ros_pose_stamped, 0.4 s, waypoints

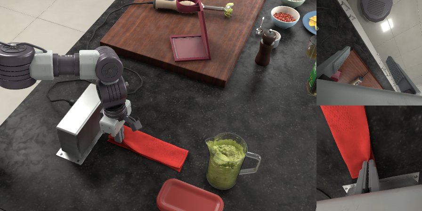R 514 -571 5, 4 -4 -100, -71 -71 0, 3. L 446 -14 317, 0 0 -100, 0 100 0, 104. Camera 325 -1323 1025, 26 62 -74, 93 -36 2
right_pose: {position: {x: 0.5141, y: -0.5712, z: 0.0048}, orientation: {x: 0.923, y: -0.383, z: 0.026, w: 0.009}}
right_gripper: {position: 0.0026}
left_pose: {position: {x: 0.4464, y: -0.0137, z: 0.3172}, orientation: {x: 0.000, y: -1.000, z: -0.001, w: 0.001}}
left_gripper: {position: 0.1040}

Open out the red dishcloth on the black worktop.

right_pose: {position: {x: 0.5142, y: -0.5708, z: 0.0136}, orientation: {x: 0.923, y: -0.383, z: 0.026, w: 0.009}}
right_gripper: {position: 0.0048}
left_pose: {position: {x: 0.4462, y: -0.0135, z: 0.3173}, orientation: {x: 0.000, y: -1.000, z: 0.000, w: 0.000}}
